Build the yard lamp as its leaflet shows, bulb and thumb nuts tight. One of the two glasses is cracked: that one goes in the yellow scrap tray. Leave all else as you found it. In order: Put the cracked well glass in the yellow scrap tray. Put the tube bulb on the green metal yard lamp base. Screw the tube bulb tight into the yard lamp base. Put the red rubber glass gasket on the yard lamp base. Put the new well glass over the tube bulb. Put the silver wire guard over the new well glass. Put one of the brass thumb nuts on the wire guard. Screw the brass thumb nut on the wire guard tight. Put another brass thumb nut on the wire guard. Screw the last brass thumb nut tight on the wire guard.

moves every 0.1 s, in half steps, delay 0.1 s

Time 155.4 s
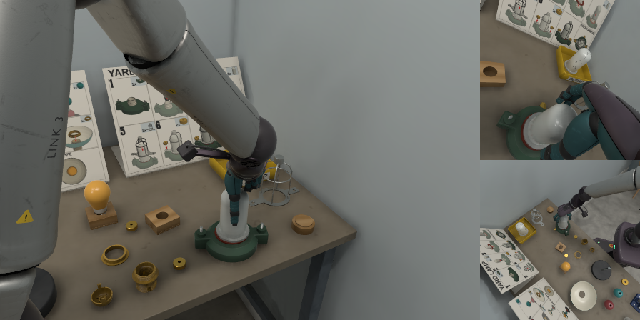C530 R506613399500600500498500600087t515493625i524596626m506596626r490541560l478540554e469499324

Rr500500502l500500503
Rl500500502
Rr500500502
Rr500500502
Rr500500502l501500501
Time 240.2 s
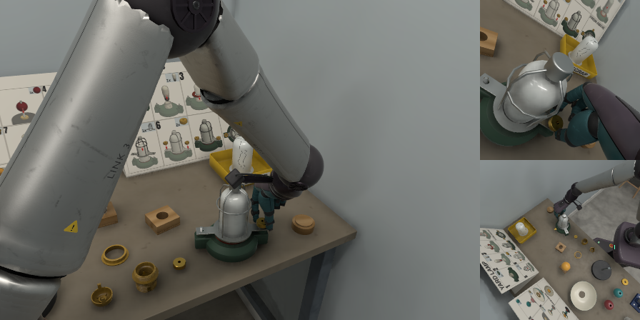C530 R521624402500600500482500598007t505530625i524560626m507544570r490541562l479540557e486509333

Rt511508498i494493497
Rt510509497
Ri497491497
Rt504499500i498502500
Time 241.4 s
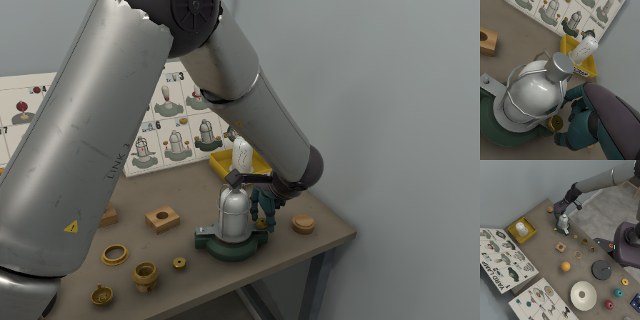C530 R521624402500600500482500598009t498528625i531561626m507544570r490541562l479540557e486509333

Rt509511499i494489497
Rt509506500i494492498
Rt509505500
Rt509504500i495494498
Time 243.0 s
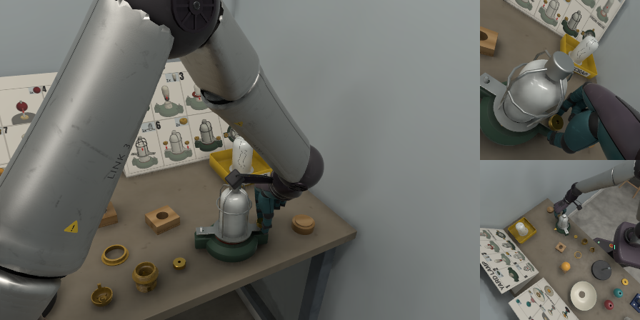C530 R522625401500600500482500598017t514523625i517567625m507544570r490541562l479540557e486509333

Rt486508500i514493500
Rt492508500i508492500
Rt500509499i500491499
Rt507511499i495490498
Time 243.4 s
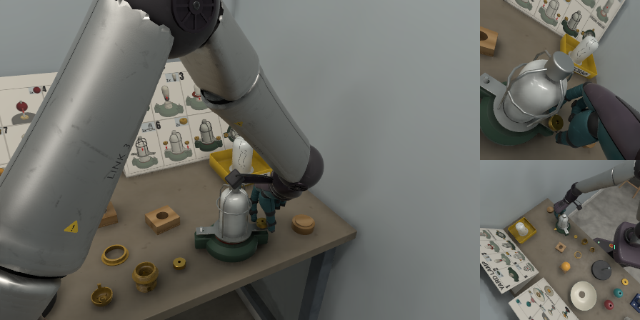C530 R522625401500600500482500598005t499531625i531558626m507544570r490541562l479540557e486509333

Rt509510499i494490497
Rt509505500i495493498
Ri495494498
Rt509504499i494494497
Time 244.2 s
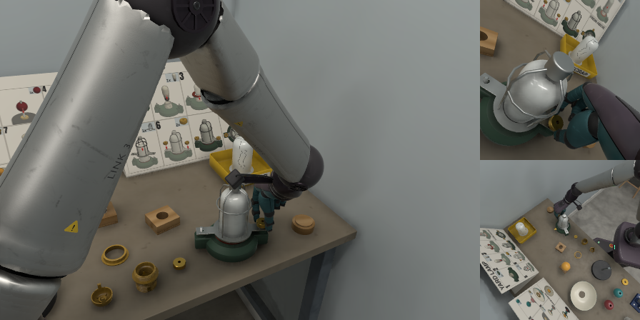C530 R522625401500600500482500598008t507529625i522561626m507544570r490541562l479540557e486509333

Rt510509498i496491497
Ri498491497
Rt503498500i498502500
Rt502495500i499505500
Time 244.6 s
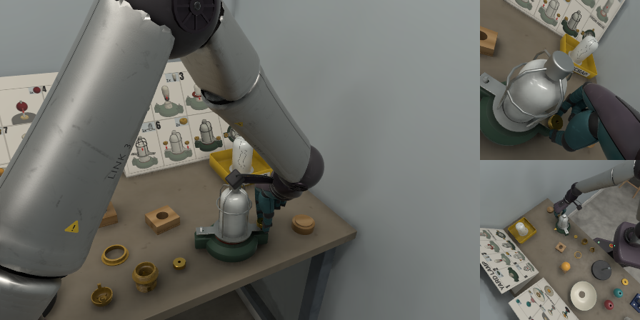C530 R522625401500600500482500598011t514527625i516563626m507544570r490541562l479540557e486509333

Rt500495500i501504500
Rt494498500i506502500
Rt488502500i512498500
Rt485507500i514494500
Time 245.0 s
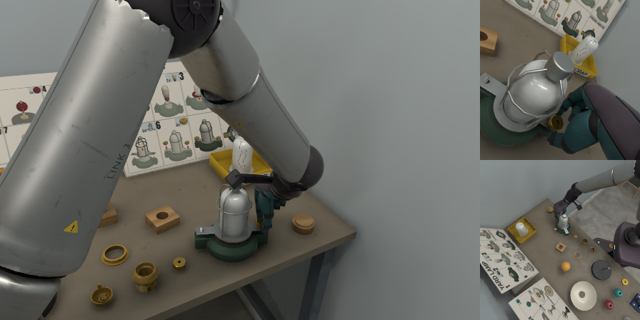C530 R522625401500600500482500598017t509523625i521566626m507544570r490541562l479540557e486509333

Rt489508499i510492499
Rt497509499i503492499
Rt505510499i497491498
Rt509510499i494490498
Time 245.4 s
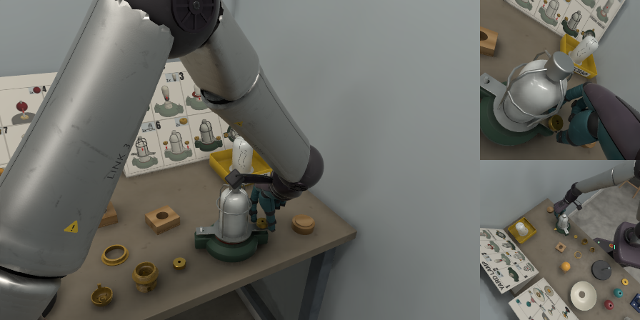C530 R522625401500600500482500598002t500533625i530557625m507544570r490541562l479540557e486509333

Rt509506500
Ri494493498
Rt509505499i494494497
Rt510505499i494494497
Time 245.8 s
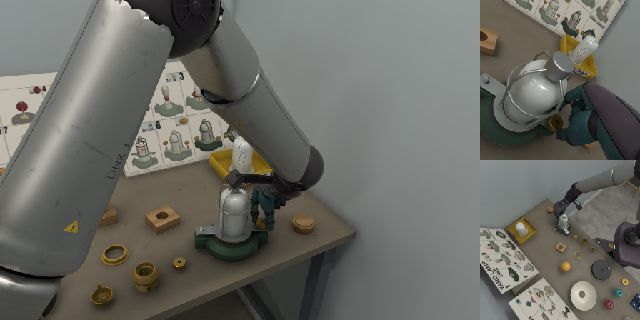C530 R522624401500600500482500598003t502532625i528558626m507544570r490541562l479540557e486509333

Rt510506499i494493497
Rt511507498i494493497
Rt511508498i494492497
Rt510509497i495492497
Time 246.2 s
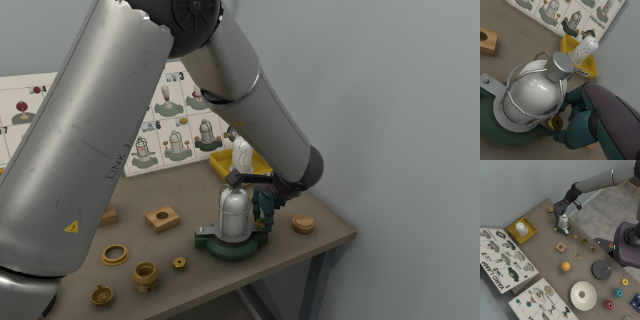C530 R522625401500600500482500598009t509528625i520562626m507544570r490541562l479540557e486509333

Rt508510497
Rt503499500i497501500
Rt502496500i498504500
Rt501495500i499505500
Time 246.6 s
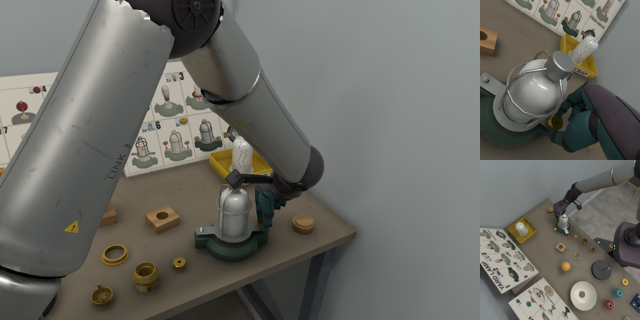C530 R522625401500600500482500598013t514525625i515564626m507544570r490541562l479540557e486509333

Rt497497500i504503500
Rt490501500i510500500
Rt486505500i514495500
Rt486508500i512493500
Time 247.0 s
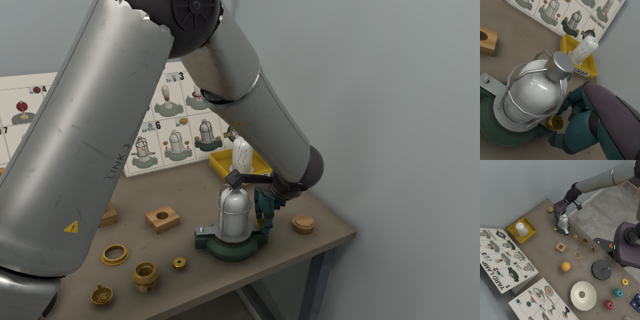C530 R522625401500600500482500598015t506524625i525566626m507544570r490541562l479540557e486509333

Rt494508499i506492499
Rt502510499i499491498
Rt508511499i494489497
Rt509506500
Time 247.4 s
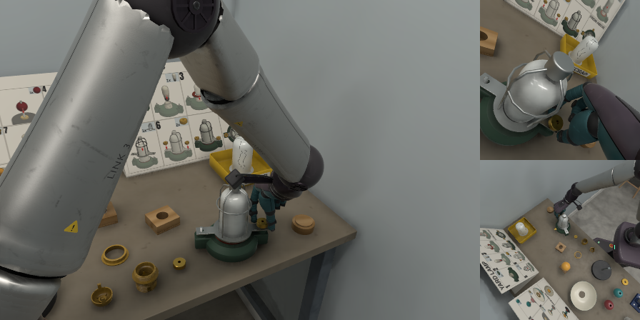C530 R522625401500600500482500598001t501534624i530557625m507544570r490541562l479540557e486509333

Rt508505500i495493498
Rt509504500i495494498
Rt509505499i494494497
Rt510505499i494494497
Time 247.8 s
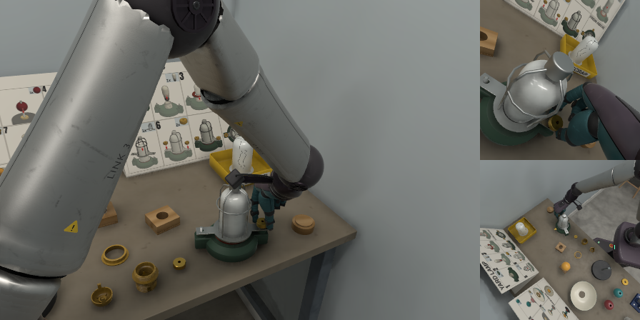C530 R522625401500600500482500598003t503532625i527558626m507544570r490541562l479540557e486509333

Rt511506498i494493497
Rt512507498i494493497
Rt511508498i494492497
Rt510509498i495491497
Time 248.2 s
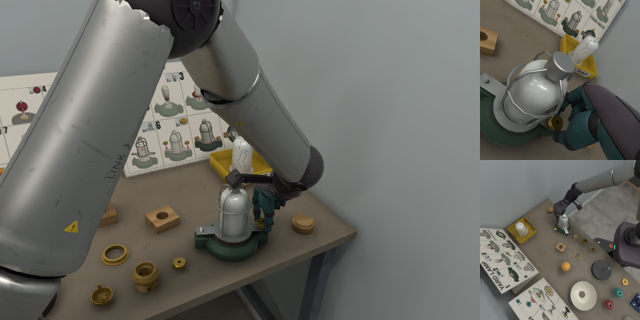C530 R522625401500600500482500598010t510528625i519562626m507544570r490541562l479540557e486509333

Rt505499500i496500500
Rt503497500i499503500
Rt501495500i500505500
R499500499t499497500i502504500
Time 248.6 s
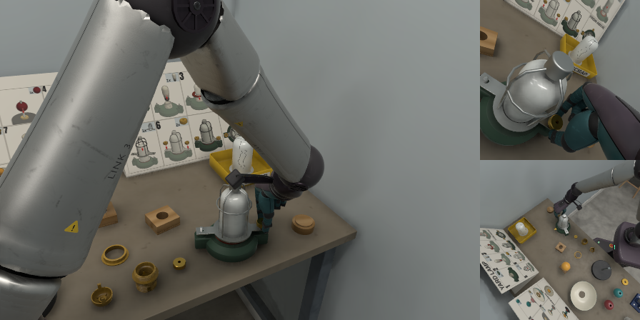C530 R522625401500600500482500598014t514525625i515565626m507544570r490541562l479540557e486509333

Rt493499500i507501500
Rt487504500i512496500
Rt485507500i514493500
Rt490508499i509492499
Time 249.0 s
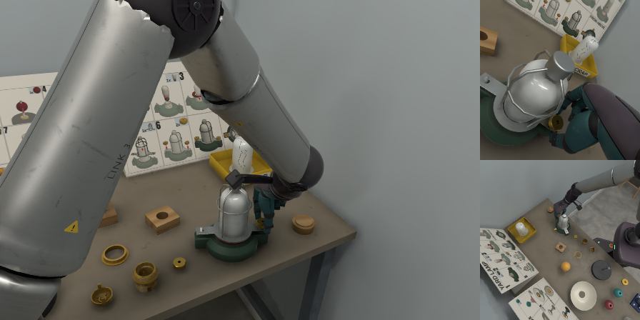C530 R522625401500600500482500598013t502526625i527564626m507544570r490541562l479540557e486509333

Rt499509499i502492499
Rt506510499i495490498
Rt509510499i494490497
Rt509505500i495493498
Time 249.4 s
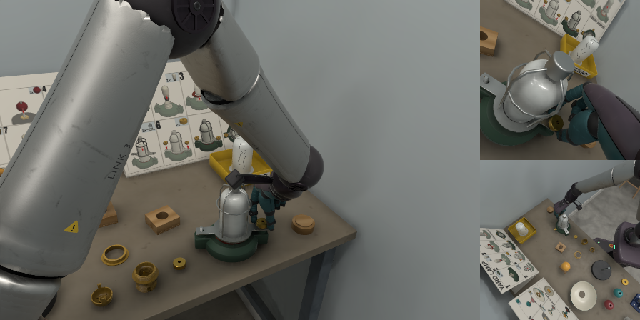C530 R522625401500600500482500598001t501534625i529557625m507544570r490541562l479540557e486509333

Ri495493498
Rt509504500i494494498
Rt510505499i494494497
Rt511506498i494494496
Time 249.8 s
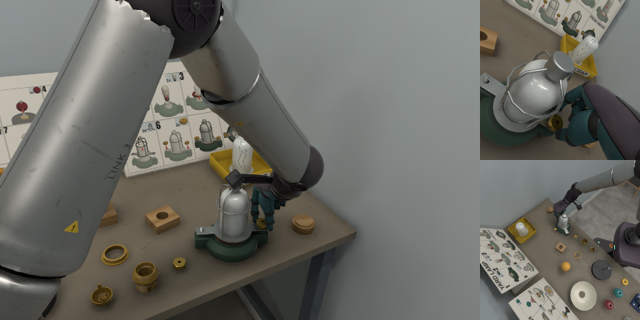C530 R522625402500600500482500598005t504531625i525559626m507544570r490541562l479540557e486509333

Rt511507498i494493497
Rt511508498i494492497
Ri495491498
Rt508509497
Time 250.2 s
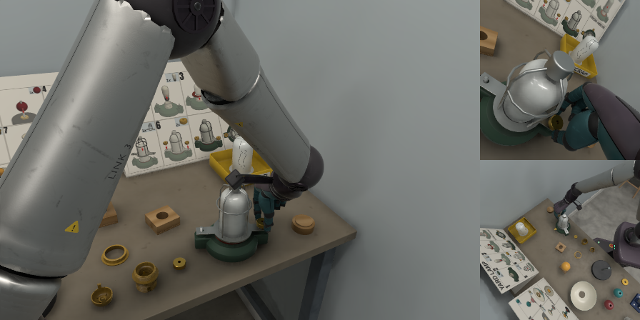C530 R522625401500600500482500598010t512528625i518562626m507544570r490541562l479540557e486509333

Rt503498500i497501500
Rt502495499i499504499
Rt501496500i500505500
Rt496498500i505503500
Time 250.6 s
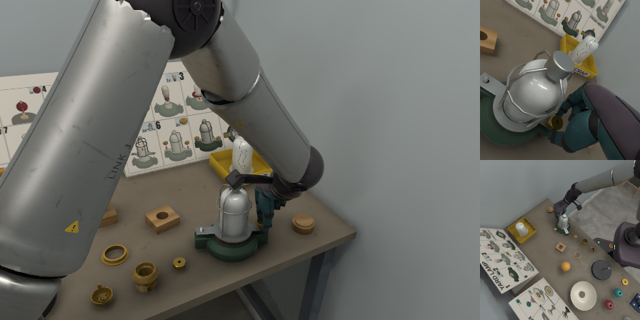C530 R522625401500600500482500598016t515524625i516566626m507544570r490541562l479540557e486509333

Rt489502500i511499500
Rt485506500i514494500
Rt487507500i512493500
Rt495508500i504492499
